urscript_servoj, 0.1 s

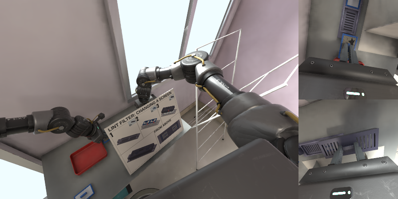R joints 86 19 -112 77 -61 -3 -47, 597 -181 961, 10 3 -99, 28 -96 0, 35. L joints 85 23 -120 98 -34 -9 -94, 515 75 949, 12 -40 -91, -96 -27 -1, 5. Torso joints 894. Base. Camera 124 -29 1590, 64 -26 -73, -38 -93 0
servoj([1.4937, 0.3344, -1.9606, 1.3485, -1.0727, -0.0553, -0.8226]) # right
rq_move(174) # right
servoj([1.4799, 0.3949, -2.0962, 1.7165, -0.5854, -0.1552, -1.6428]) # left
rq_move(244) # left
set_torso([0.894])
set_base([0.000, 0.000, 0.0000])

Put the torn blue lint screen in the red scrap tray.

servoj([1.4914, 0.3340, -1.9615, 1.3474, -1.0708, -0.0573, -0.8231]) # right
rq_move(255) # right
servoj([1.4897, 0.5308, -2.1454, 1.8219, -0.5439, -0.1764, -1.7113]) # left
rq_move(255) # left
set_torso([0.896])
